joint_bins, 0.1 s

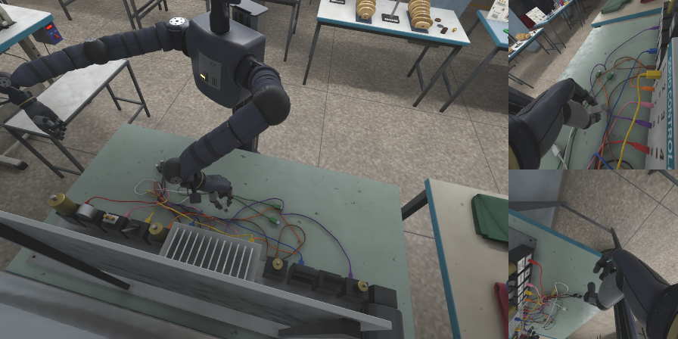R joints 86 29 -80 28 -67 99 -102, 656 -242 154, -24 91 -34, 9 -33 -94, 10, tips 18 29 107, 18 65 108, 6 43 74, -10 41 66, -22 40 59. L joints -54 141 30 97 -66 95 19, 447 391 120, 9 24 -97, 93 -37 0, 4, tips 13 -34 125, 16 -60 127, 7 -45 63, -10 -43 56, -22 -42 51. Torso joints 652. Base. Camera 684 677 862, -46 -34 -82, -65 76 5

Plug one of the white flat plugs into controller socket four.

128 128 128 128 128 128 128 28 128 128 128 128 128 128 128 128 128 128 128 128 128 128 128 128 129 129 129 123 127 121 0 128 128 128 128 128 128 128 128 128 128 128 128 128 128 128 127 128 128 128
